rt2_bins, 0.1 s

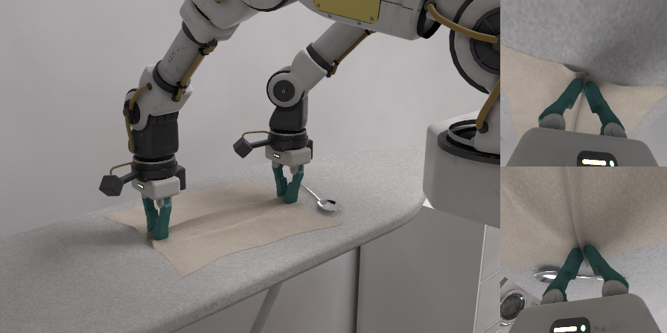R 532 -2 893, 0 0 -100, 99 -11 0, 2. L 562 255 893, 0 0 -100, 99 -12 1, 2. Camera -229 790 1299, 70 -65 -31, -68 -73 -1

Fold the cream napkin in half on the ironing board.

0 128 129 134 127 124 128 255 129 128 133 128 128 128 237
